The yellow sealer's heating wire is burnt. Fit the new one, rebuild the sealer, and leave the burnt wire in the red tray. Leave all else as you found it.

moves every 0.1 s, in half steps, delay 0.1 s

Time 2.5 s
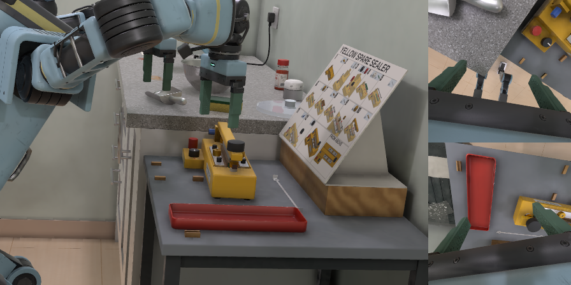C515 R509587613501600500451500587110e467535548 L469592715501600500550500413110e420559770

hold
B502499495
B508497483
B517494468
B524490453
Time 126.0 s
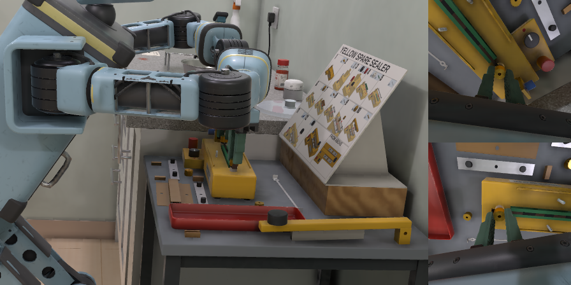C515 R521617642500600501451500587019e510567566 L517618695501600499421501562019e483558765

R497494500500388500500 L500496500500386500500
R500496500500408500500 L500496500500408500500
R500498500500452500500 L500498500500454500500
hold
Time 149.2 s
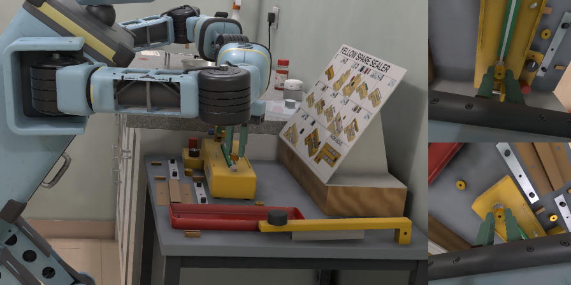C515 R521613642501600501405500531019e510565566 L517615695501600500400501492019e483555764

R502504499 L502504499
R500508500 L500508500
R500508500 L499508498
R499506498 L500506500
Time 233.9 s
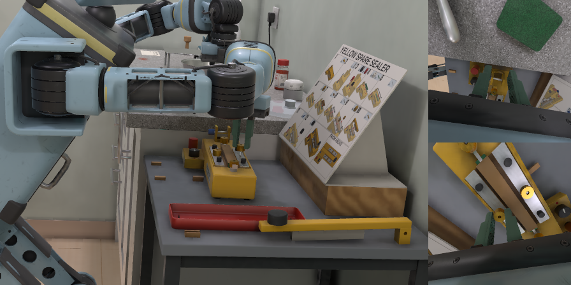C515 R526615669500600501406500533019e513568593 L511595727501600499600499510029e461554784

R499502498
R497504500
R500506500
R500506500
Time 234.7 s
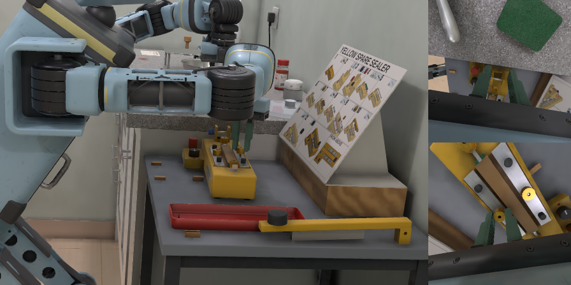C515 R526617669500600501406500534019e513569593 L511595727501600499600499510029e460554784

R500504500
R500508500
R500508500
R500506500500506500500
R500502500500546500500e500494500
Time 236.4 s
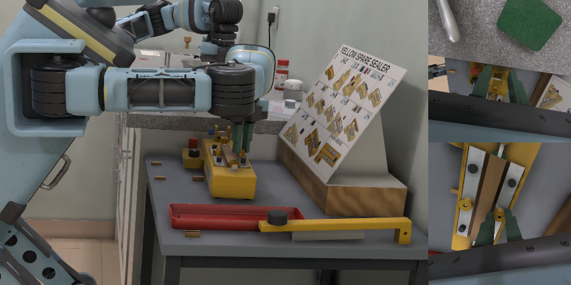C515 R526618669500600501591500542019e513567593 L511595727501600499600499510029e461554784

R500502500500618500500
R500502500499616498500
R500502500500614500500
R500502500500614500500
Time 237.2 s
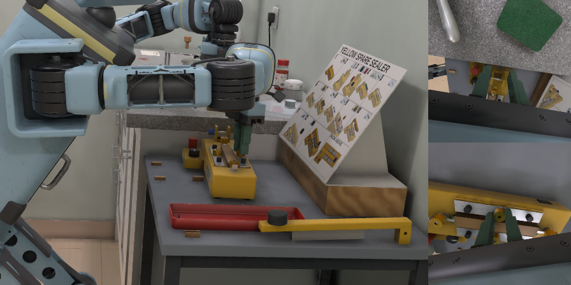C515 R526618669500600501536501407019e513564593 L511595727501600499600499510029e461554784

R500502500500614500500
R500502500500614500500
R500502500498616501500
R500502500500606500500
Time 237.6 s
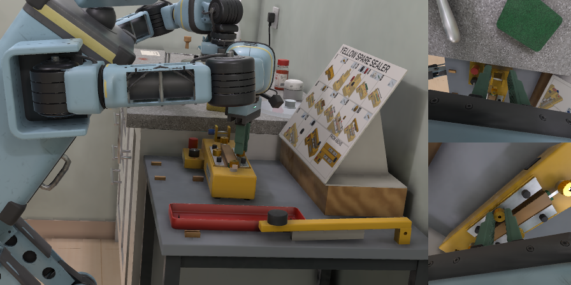C515 R526618669500600501444501417019e513563593 L511595727501600499600499510029e461554784

R500502500500566500500
hold
hold
R500502500500492500515
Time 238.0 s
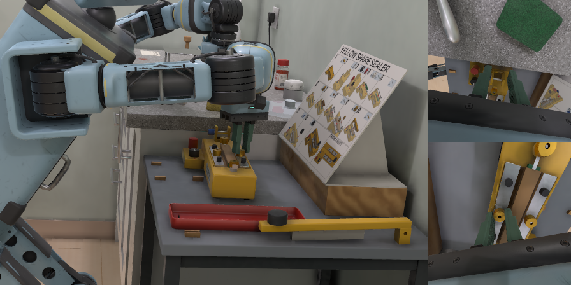C515 R526618669500600501416501446019e513562593 L511595727501600499600499510029e461554784

R500502500500452500511
R500502500500408500500e500500500
R500500500500388500500
R500498500500382500500
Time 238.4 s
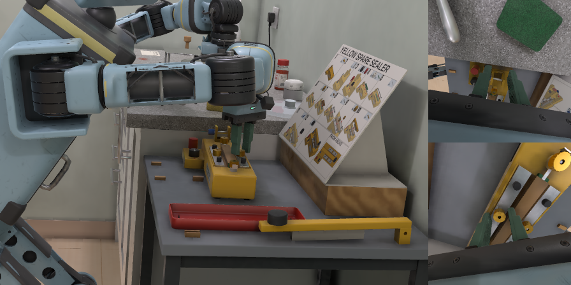C515 R526619669500600501448501414030e513562593 L511595727501600499600499510029e461554784

R500500500500384500500
R500500500500386500500
R500500500500384500500
R500500500500382500500
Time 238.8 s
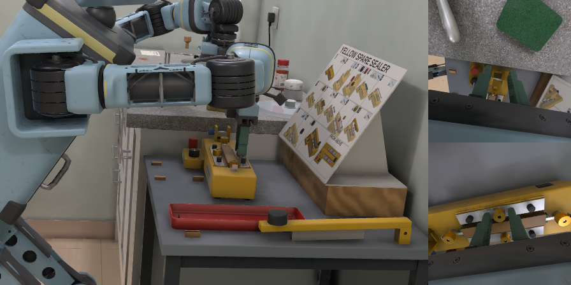C515 R526619669500600501532501405030e513565593 L511595727501600499600500510029e461554784

R500500500500384500500
R500500500500386500500
R500500500500386500500
R500500500500388500500
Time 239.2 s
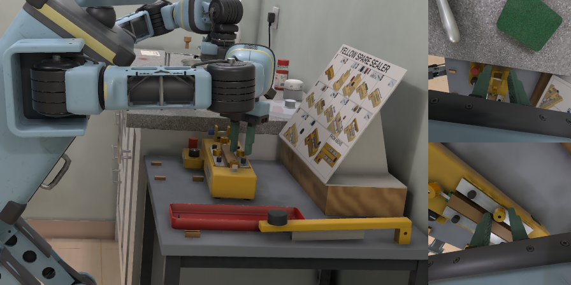C515 R526619669500600501589500455030e513566593 L511595727501600499600499510029e461554784

R500500500500388500500
R498500501500386500500
R500500500500386500500e500498500
R500500500500386500500
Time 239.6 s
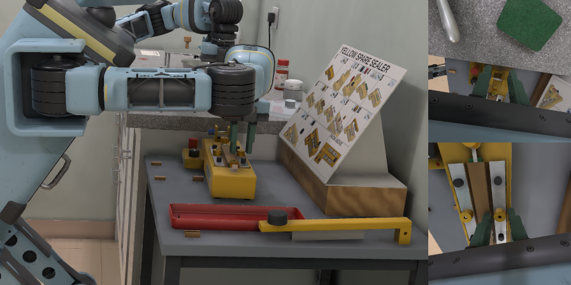C515 R526619669500600501593499537030e513568593 L511595727501600499600499510029e461554784

R500500500500388500500
R500500500498388501500
R500500500498388501500
R500500500500386500500
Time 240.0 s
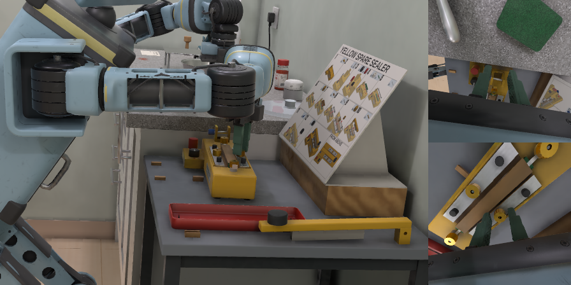C515 R526619669500600500523500597030e513568593 L511595727501600499600499510029e461554784

R500500500500388500500
R500500500500388500500
R500500500500386500500
R500500500500386500500
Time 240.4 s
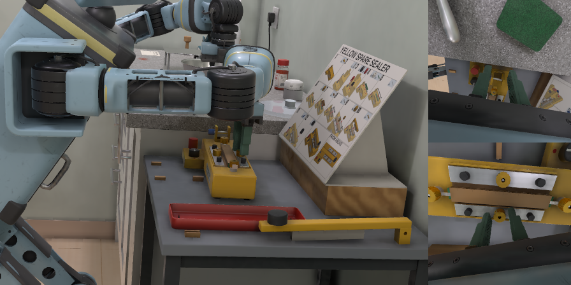C515 R526619669500600501451500587030e513569593 L511595727501600499600499510029e461554784

R500500500498402501492
R500500500498482501500
R500500500500566500491e500494500
R500500500500606500500
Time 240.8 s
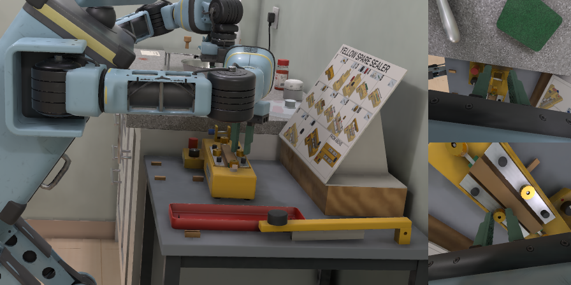C515 R526619669500600500412500548022e513570593 L511595727501600499600499510029e461554784

R500500500500614500500
R500500500500614500500
R500500500500614500500
R500500500500612500500e499490496
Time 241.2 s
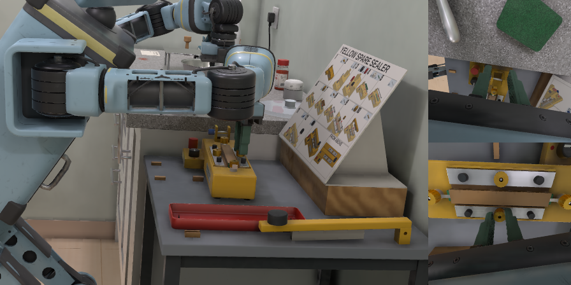C515 R526619669500600501486499599020e513569593 L511595727501600499600499510029e461554784

R500500500499612498500
R500500500499614498500
R500500500500614500500
R500500500500612500500
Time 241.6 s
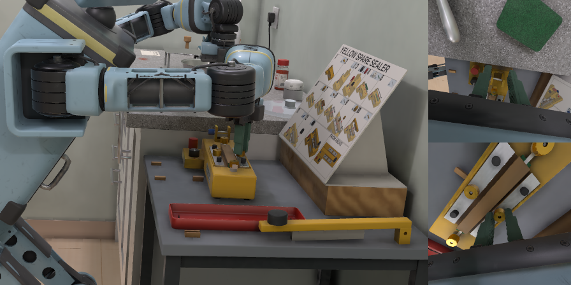C515 R526619669500600501565500576020e513567593 L511595727501600499600499510029e461554784

R500500500500614500500
R500500500500612500500
R500500500500614500500
R500500500499614498500e499490498
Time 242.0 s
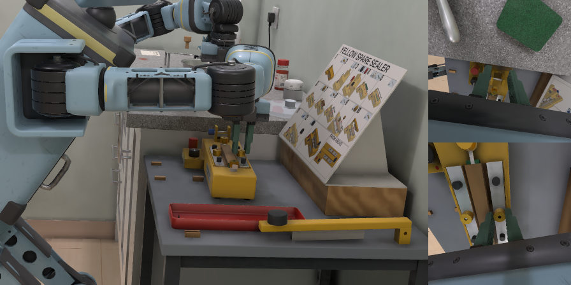C515 R526619669500600501599500512020e513567593 L511595727501600499600499510029e461554784

R499500498499614498500
R499500498500614500500
R499500498500616500500
R500500500500618500500
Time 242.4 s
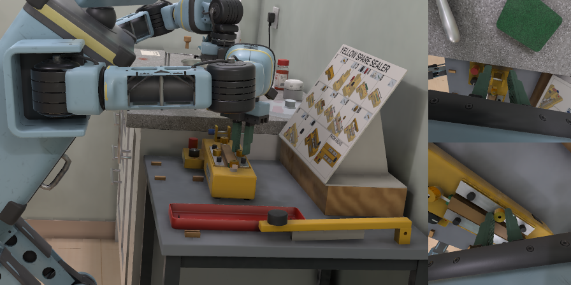C515 R526619669500600501566501425020e513566593 L511595727501600499600500510029e461554784

R500500500500616500500e498486501
R500500500500616500500
R499500498500616500500
R499500498500616500500
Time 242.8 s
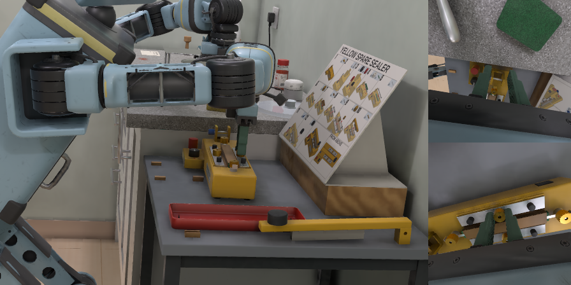C515 R526619669500600501484501401020e513563593 L511595727501600499600499510029e461554784

R500500500500614500500
R500500500500606500500
R500500500500566500500
R500500500500524500500
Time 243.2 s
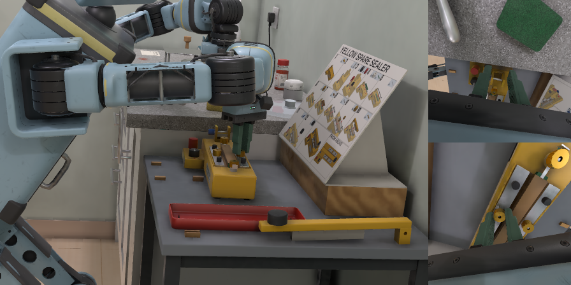C515 R526619669500600501419501442020e513562593 L511595727501600499600500510029e461554784

hold
hold
R500500500500452500515
R500500500500404500510
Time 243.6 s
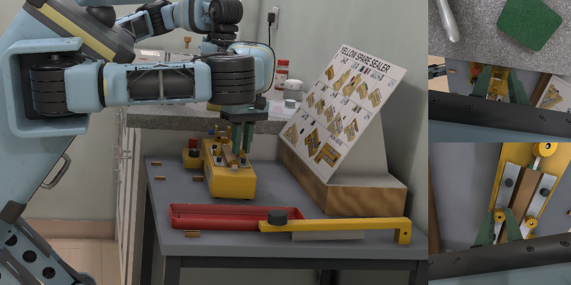C515 R526619669500600501418501442020e513563593 L511595727501600499600499510029e461554784

R500500500500386500500
R500500500500384500500e500500500
R500500500500384500500
R500500500500386500500
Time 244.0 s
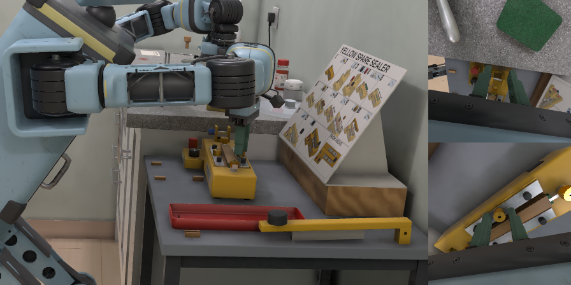C515 R526619669500600501479501402030e513564593 L511595727501600499600499510029e460554784

R500500500500384500500
R500500500500384500500
R500500500500384500500
R500500500500386500500
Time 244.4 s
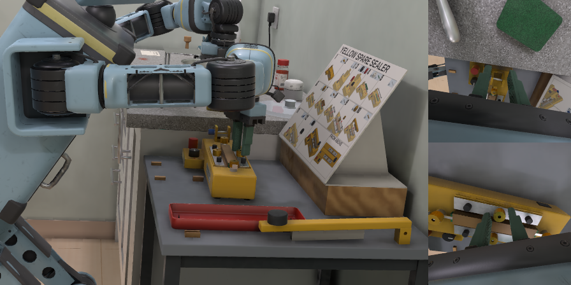C515 R526619669500600501561501421030e513565593 L511595727501600499600500510029e460554784

R500500500500386500500
R500500500500386500500
R498500501500386500500
R498500501500388500500
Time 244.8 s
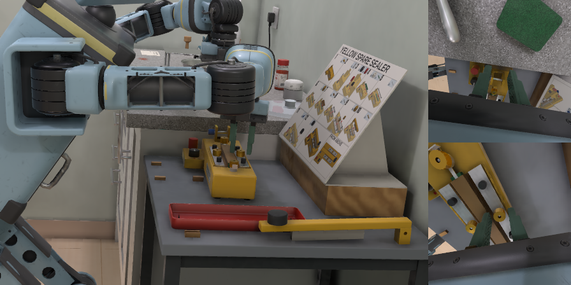C515 R526619669500600501600500496030e513567593 L511595727501600499600499510029e460554784

R500500500500388500500
R502500499500388500500
R500500500500388500500
R500500500498386501500
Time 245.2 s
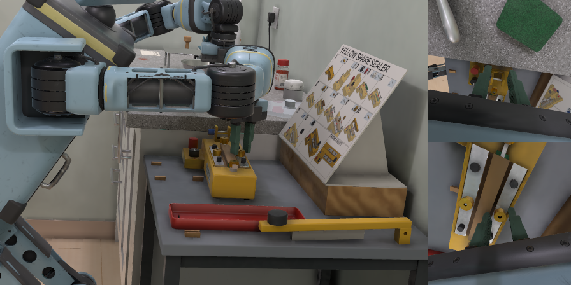C515 R526619669500600501561499579030e513568593 L511595727501600499600499510029e460554784

R500500500498388501500
R500500500500388500500
R500500500500386500500
R500500500500386500500
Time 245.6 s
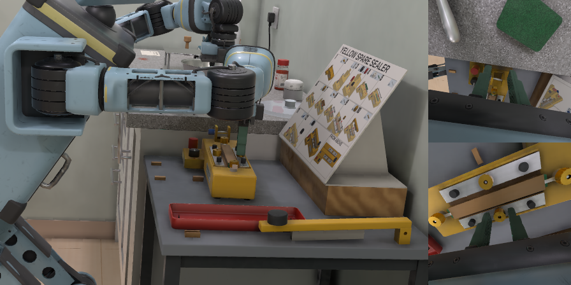C515 R526619669500600501481499598030e513569593 L511595727501600499600499510029e460554784

R500500500500388500500
R500500500500386500500e500496497
R500500500500404500492
R500500500498482501500
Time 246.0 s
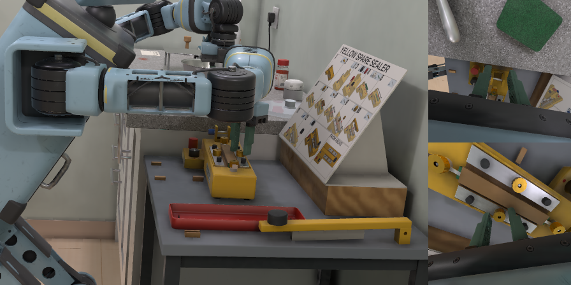C515 R526619669500600501419500559030e513569593 L511595727501600499600499510029e461554784

R500498500500566500489
R500500500500606500500
R500500500500614500500
R500500500500614500500
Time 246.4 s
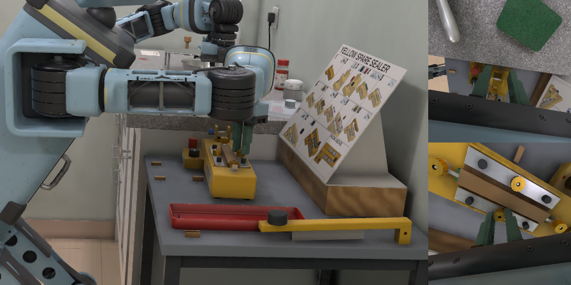C515 R526619669500600501437500578019e513569593 L511595727501600499600499510029e461554784

R500500500500612500500
R500500500500614500500e500490503
R500500500500614500500
R500500500500614500500
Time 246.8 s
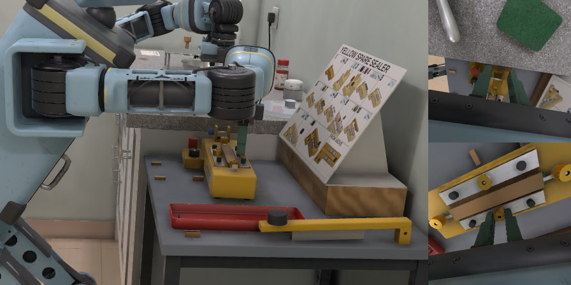C515 R526619669500600501517499598019e513568593 L511595727501600499600499510029e461554784

R500500500500612500500
R500500500500612500500
R500500500500614500500
R500500500500614500500e500490503
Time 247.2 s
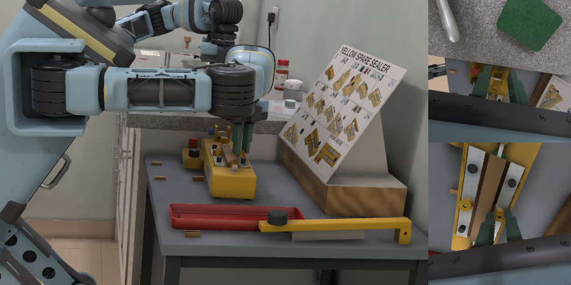C515 R526619669500600501586500552019e513568593 L511595727501600499600500510029e461554784

R500500500500612500500
R500500500500614500500
R500500500500614500500
R500500500500614500500
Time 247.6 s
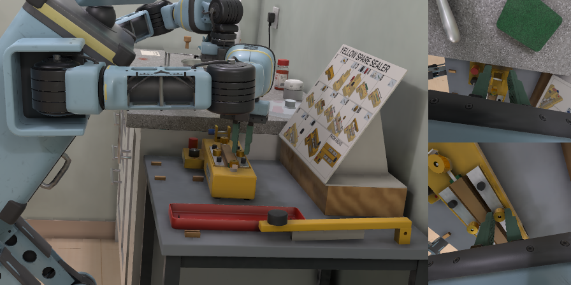C515 R526619669500600501595500469019e513566593 L511595727501600499600499510029e461554784

R500500500500616500500
R500500500500616500500e500490503
R500500500500616500500
R500500500500616500500
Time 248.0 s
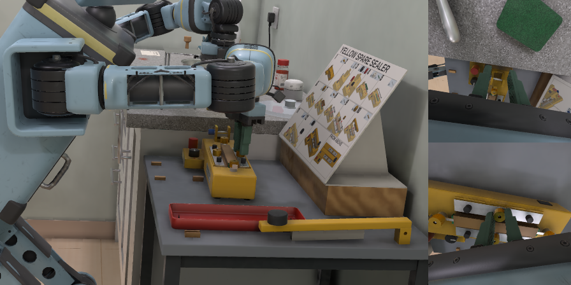C515 R526619669500600501538501408019e513565593 L511595727501600499600500510029e461554784

R500500500500618500500
R500500500500618500500e498486501
R500500500500616500500
R500500500500606500500
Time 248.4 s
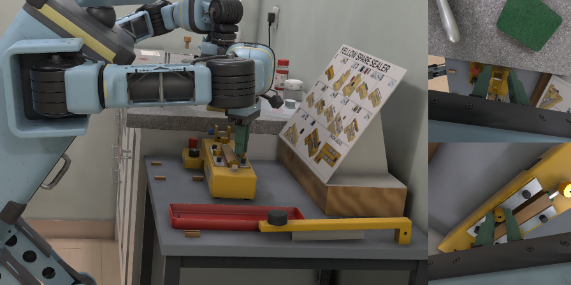C515 R526619669500600501453501412019e513563593 L511595727501600499600499510029e461554784

R500500500500566500500
R500500500500524500500
hold
hold
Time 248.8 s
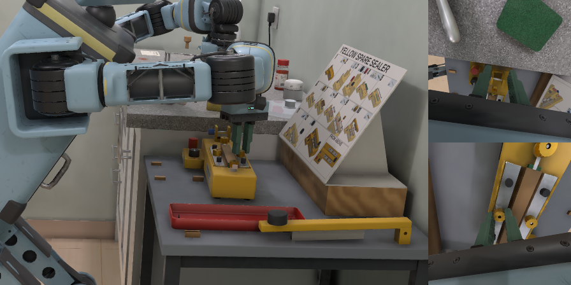C515 R526619669500600501416501446019e513562593 L511595727501600499600500510029e461554784

R500500500498452501514
R500500500498404501511
R500500500500386500500
R500500500500384500500
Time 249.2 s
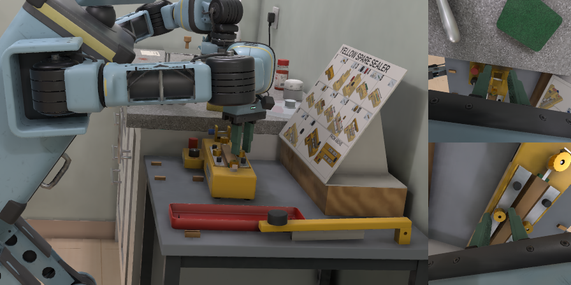C515 R526619669500600500440500420030e513563593 L511595727501600499600499510029e460554784

R500500500500382500500
R500500500500386500500
R499500498500386500500
R500500500500384500500
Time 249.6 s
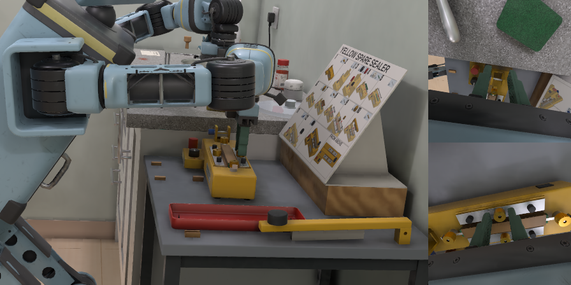C515 R526619669500600500532500405030e513565593 L511595727501600499600499510029e460554784

R500500500500384500500
R500500500501384502500
R500500500501386502500e500500497
R500500500500386500500
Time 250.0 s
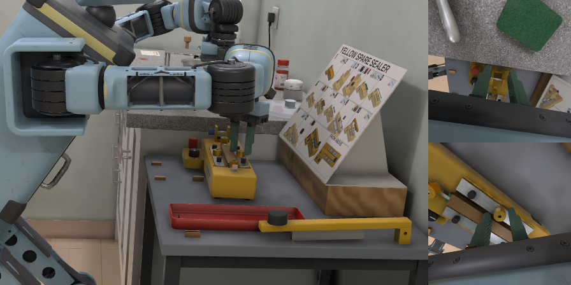C515 R526619669500600501589500454030e513567593 L511595727501600499600499510029e460554784

R500500500500388500500
R500498500500386500500
R500500500500386500500
R500500500500386500500
